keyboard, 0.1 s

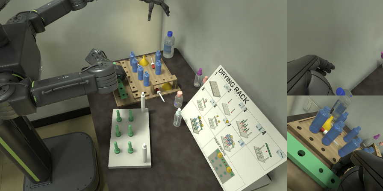R -144 836 865, 0 100 0, 95 0 31, 25, tips 13 20 104, 19 57 105, 5 57 105, -8 34 48, -18 33 44. L 70 594 1072, 20 95 -23, -97 17 -16, 81, tips 13 10 103, 18 -89 104, 3 -90 105, -11 -90 102, -24 -88 86. Base. Camera 875, -1 75 67, 100 1 0

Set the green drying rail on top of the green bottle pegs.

R> d1 r11 s2 x15
